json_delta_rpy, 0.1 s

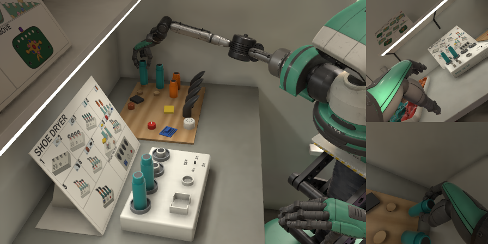R 412 -834 111, 0 0 -100, 57 -82 0, 28, tips 15 25 124, 23 68 125, 5 68 126, -10 41 58, -21 41 53. L 553 245 192, 41 -46 -79, -53 59 -62, 96, tips 15 12 123, 21 -106 124, 4 -106 125, -13 -107 122, -28 -104 102. Base. Camera 1053 578 806, -43 -72 -54, -86 51 1

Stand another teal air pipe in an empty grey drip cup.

{"right": {"position": {"x": 1.9, "y": 6.9, "z": 11.5}, "rotation": {"roll": 0.0, "pitch": 0.0, "yaw": 0.5}, "grip": 0.14}}
